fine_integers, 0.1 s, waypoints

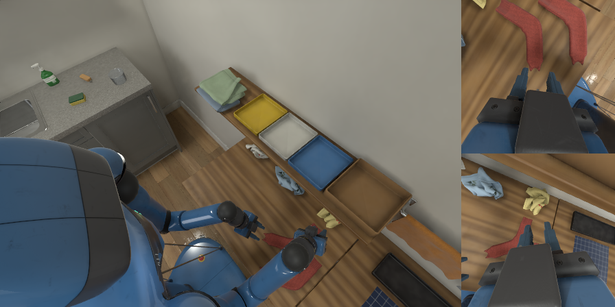R 521 -243 267, 71 1 -71, 37 -85 36, 27. L 380 -80 128, 31 -44 -84, -92 -37 -14, 41. Base. Camera 206 -245 1138, 28 46 -84, 77 -63 -9
52077,-24310,26741,26304,7430,10970,2655,37998,-7993,12754,23251,-16445,7784,4053,0,0,0

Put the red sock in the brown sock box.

50671,-27143,20581,28057,6152,9791,3055,35730,-12504,11117,22538,-16836,7029,4053,-11,-29,-6
